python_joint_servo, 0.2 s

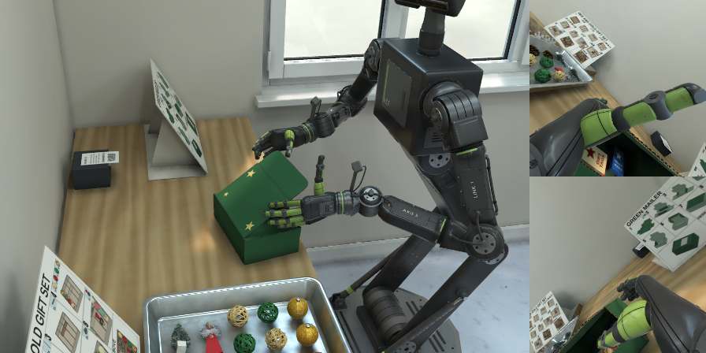R joints -1 43 -39 131 -32 -36 149, 425 -84 968, 51 85 -15, 85 -52 -2, 80, tips 19 -2 125, 21 99 126, 4 86 125, -12 93 121, -29 74 110. L joints -12 33 -26 127 -41 -30 148, 440 130 952, 65 -75 -13, -75 -66 -4, 96, tips 122 -1 32, 11 -104 124, 6 -141 114, -17 -140 103, -33 -121 88. Torso joints 441. Base. Camera 802 1416 1791, -20 -84 -51, -98 22 2
right.servo_j([-0.012, 0.745, -0.686, 2.287, -0.565, -0.629, 2.606])
right.gripper.move(0.080)
right.move_thumb(0.019, -0.002, 0.125)
right.move_index(0.021, 0.099, 0.126)
right.move_middle(0.004, 0.086, 0.125)
right.move_ring(-0.012, 0.093, 0.121)
right.move_little(-0.029, 0.074, 0.110)
left.servo_j([-0.212, 0.579, -0.451, 2.217, -0.723, -0.530, 2.575])
left.gripper.move(0.096)
left.move_thumb(0.122, -0.001, 0.032)
left.move_index(0.011, -0.104, 0.124)
left.move_middle(0.006, -0.141, 0.114)
left.move_ring(-0.017, -0.140, 0.103)
left.move_little(-0.033, -0.121, 0.088)
torso.move(0.441)
base.move(0.000, 0.000, 0.000)

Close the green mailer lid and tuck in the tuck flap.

right.servo_j([-0.068, 0.735, -0.588, 2.228, -0.622, -0.414, 2.569])
right.gripper.move(0.066)
right.move_thumb(0.015, 0.005, 0.125)
right.move_index(0.021, 0.088, 0.126)
right.move_middle(0.004, 0.074, 0.125)
right.move_ring(-0.012, 0.080, 0.121)
right.move_little(-0.028, 0.073, 0.110)
left.servo_j([-0.201, 0.586, -0.455, 2.220, -0.708, -0.540, 2.570])
left.move_thumb(0.122, 0.000, 0.031)
left.move_index(0.010, -0.104, 0.124)
left.move_little(-0.033, -0.122, 0.087)
